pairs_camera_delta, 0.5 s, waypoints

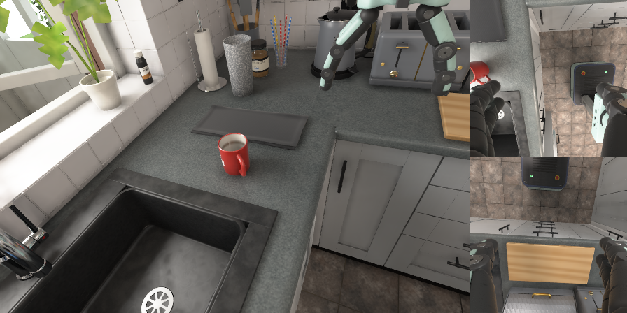R 717 -165 323, 13 73 67, -91 -19 38, 152, tips 0 -92 177, 15 90 178, -15 90 178. L 247 -131 448, 13 73 67, 91 18 -38, 151, tips 0 88 177, 15 -86 178, -15 -86 178. Camera 1449, -13 -73 -67

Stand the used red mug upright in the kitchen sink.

L: position x=-83 y=+20 z=+70 grip=-34 thumb thumb_x=+0 thumb_y=-16 thumb_z=+0 index index_x=+0 index_y=+20 index_z=+0 middle middle_x=+0 middle_y=+20 middle_z=+0
